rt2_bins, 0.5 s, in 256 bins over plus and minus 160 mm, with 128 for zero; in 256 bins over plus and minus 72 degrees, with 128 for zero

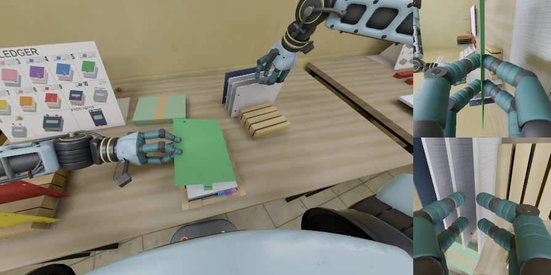R 541 -303 171, 31 5 -95, -94 -15 -32, 12, tips 18 -27 131, 19 1 127, -19 2 127, -19 -27 131. L 332 31 138, -1 -98 -17, 2 17 -98, 0, tips 18 5 130, 19 -6 131, -19 -5 130, -19 6 130. Base. Camera 126 -13 446, 58 -10 -80, -18 -98 0

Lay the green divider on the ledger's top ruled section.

0 128 128 128 128 128 128 228 128 128 128 128 128 128 128 128 128 128 128 128 127 124 106 119 132 132 255 128 128 128 128 128 128 128 128 128 128 128 128 128 128 128
